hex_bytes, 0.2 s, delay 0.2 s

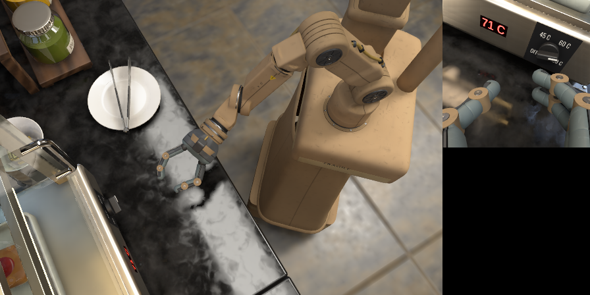R -105 770 228, -66 30 -69, -75 -29 59, 29, tips 0 -22 122, 10 21 123, -10 21 123. Camera 1761, 0 93 37, 100 0 0

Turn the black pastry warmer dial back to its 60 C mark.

7BA88690D75590ECADB7E800800800800800800800800800
